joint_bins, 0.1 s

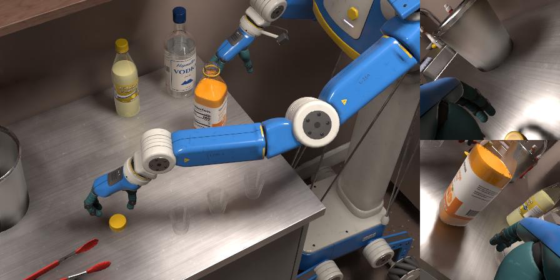R joints -23 7 -26 143 -14 -84 16, 348 -137 72, 0 0 -100, 100 0 0, 96, tips 15 -12 123, 21 106 124, 4 106 125. L joints 56 18 -28 42 39 -52 1, 774 134 69, 0 0 -100, -96 29 0, 55, tips 15 -12 124, 21 -81 125, 4 -82 125. Torso joints 771. Base. Camera 974 999 1303, -29 -59 -76, -90 43 2

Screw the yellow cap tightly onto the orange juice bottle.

128 128 128 128 128 128 128 255 128 128 128 128 128 128 128 128 128 131 123 129 111 131 138 120 147 128 128 128 128 128 128 128 128 128 128 128 128 128
